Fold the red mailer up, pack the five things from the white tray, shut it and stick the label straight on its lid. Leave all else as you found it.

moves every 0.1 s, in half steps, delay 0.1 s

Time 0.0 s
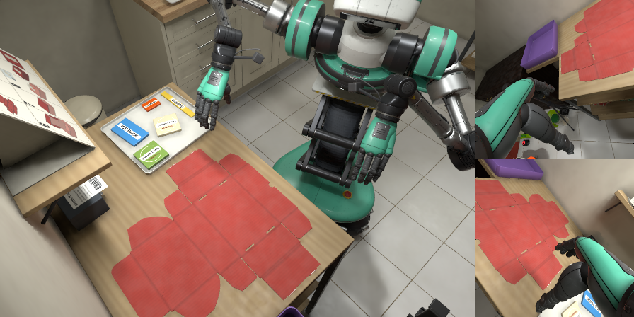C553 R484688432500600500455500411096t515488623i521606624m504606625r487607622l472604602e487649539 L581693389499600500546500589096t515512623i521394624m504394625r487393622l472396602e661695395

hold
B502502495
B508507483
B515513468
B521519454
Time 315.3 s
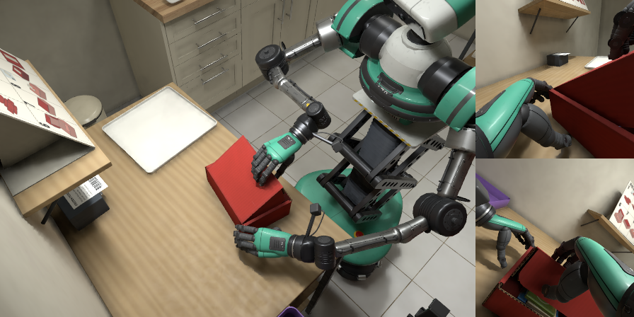C553 R520704383461588471430452447050t515513625i521578626m504578625r487574622l473576609e528687490 L506728357464574557592537510083t515502624i521404625m504404626r488404622l472404607e626704352

R513532507t501501500i500500499
R508516503508500490500t501503500i500499500
R504506501519500475500t501507500i500497500m500499500
R504500499523500470500t500509499i500496500m500498500
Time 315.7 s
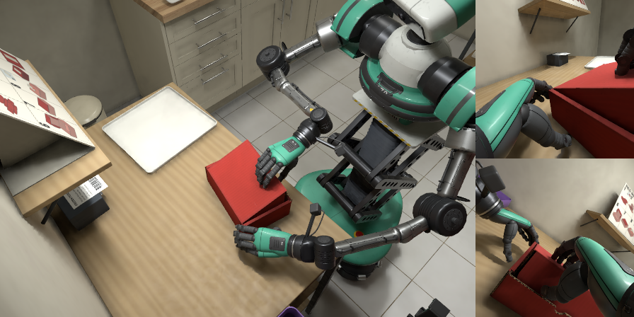C553 R523709384465590473429456446050t516514625i521579625m504579625r487574622l473576609e529689492 L506728357465574557592537510083t515502624i521404625m504404626r488404622l472404607e626704352

R504502499524500468500t500507499i500494499m500496499r500498499l500499500
R504506499524500468500t499498500i501500500m500499500r500505500l500505500e496484475
R504514501523500470500i500502500
R504524501520500473500
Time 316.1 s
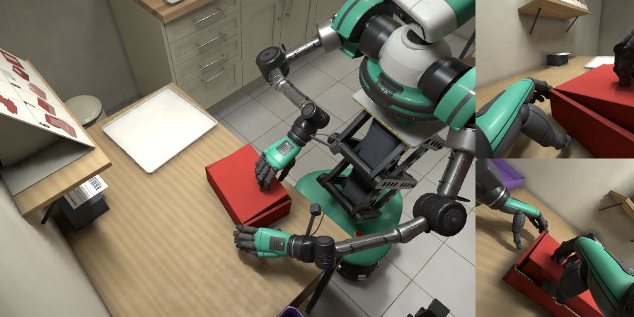C553 R524711385486599490421483440047t515517624i521578625m504579625r487578622l473579609e528687486 L506728357465574557592537510083t515502624i521405625m504404626r488404622l472404607e626704352

R504530501516500478500i500501500m499499500
R502524501510500484500
R500516500505500493500
R499510502503500497500
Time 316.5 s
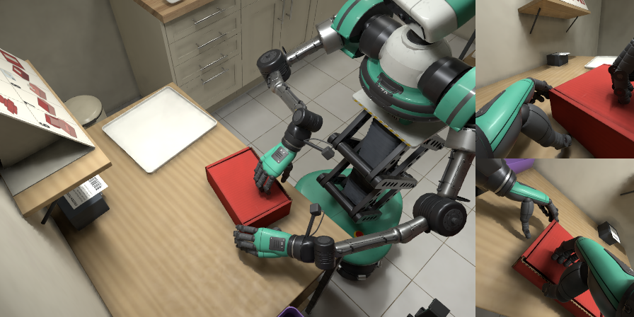C553 R525716385498600498420497439048t515515624i521578625m503579625r487579622l473580609e529687484 L506728357465574557592537510083t515502624i521405625m504404626r488404622l472404607e626704352

hold
hold
R499500502t500503500i500497500m501497500r500497500l500498500 L505488480i501500500
R499488504t500505500i500495500m501495500r500494500l500496500 L511472462498500499500
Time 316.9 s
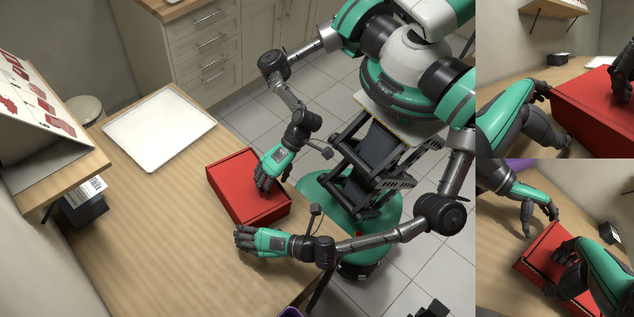C553 R525716385498600498421498439049t515515624i521579625m503579625r487579622l473580609e529687484 L506728357465574557593537510083t515502624i521405625m504404626r488404622l472404607e626704352

R495466509t500505500l500496500 L518458453488506498500i500499500
R492440516t500505500i500495500m500495500r500496500l500496500 L530452457477512498500
R486418527i500499500m499500500l500497500e483462513 L538452469471516498500
R481408536497500501500t501510498i500495500m500498500 L544456484468518495500
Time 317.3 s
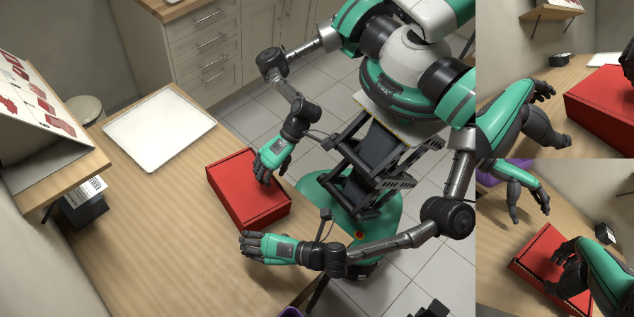C553 R523704389499600499420498439036t515522624i521572625m504573625r487572622l473575609e526682485 L512718346469582548593536497083t515502624i521404625m504404626r488404622l472404607e629698346

R471432547492502512500t500501499i500499500m500499500 L546456495466518494500e531466466
R465464558483504524500t500507499i500496500m500497500 L547458499467518497500e534468470
R461478563479504531500t499496501i500501500m500499500 L549460500467520497500
R460482565479504531500 L551460501467520497500
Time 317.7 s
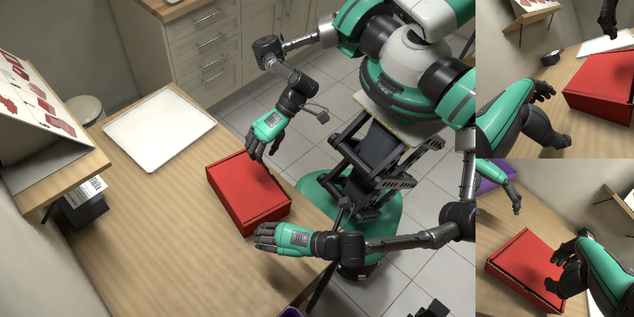C553 R516694398486599490420483442028t515527623i521570625m504571625r487572622l473574609e524680494 L522710345476592531592532478083t515502624i521404625m504404626r488404622l472404607e634693340

R461486563479504531500 L550460503468518495500
R466486556482504528500 L548462502470516496500
R480492533488502517500 L532474500480512497500
L515488499490506499500
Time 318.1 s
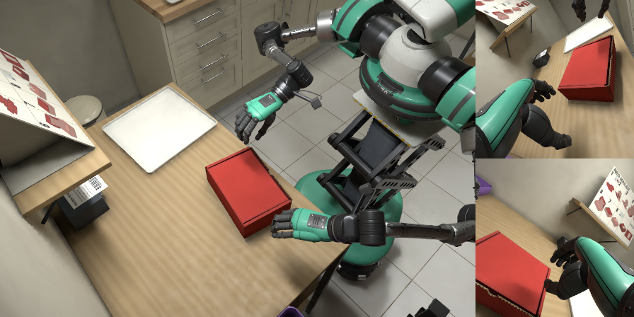C553 R508690411465591476426458448033t515523624i521571625m504571625r487572622l473574609e528680517 L533702344480598510589522460083t515502624i521404625m504404626r488404622l472404607e642686336

hold
hold
hold
hold
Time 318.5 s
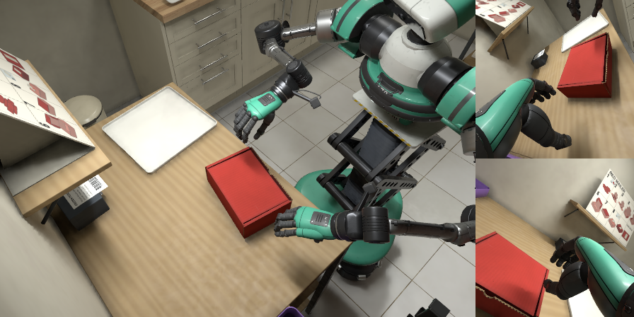C553 R508691411465590476426457448034t515523624i521571625m504571625r487572622l473574609e528681517 L533702344481598509589521459083t515502624i521404625m504404626r488404622l472404607e642685335

hold
hold
B500499502
B499494507
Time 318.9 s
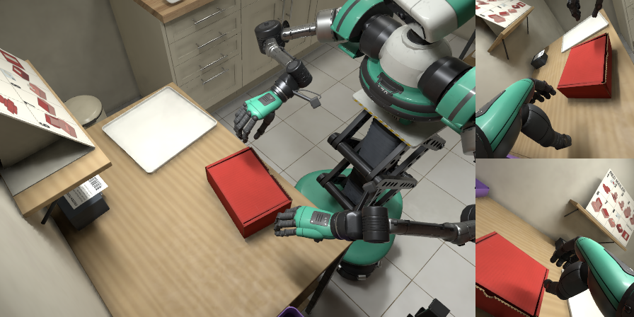C553 R508691411465591476426457448034t515523624i521571625m504571625r487572622l473574609e528681517 L533702344481598509589521459083t515502624i521404625m504404626r488404622l472404607e642685335

B497487514
B496480521
R499498508500500500500 B495474528
B495468534
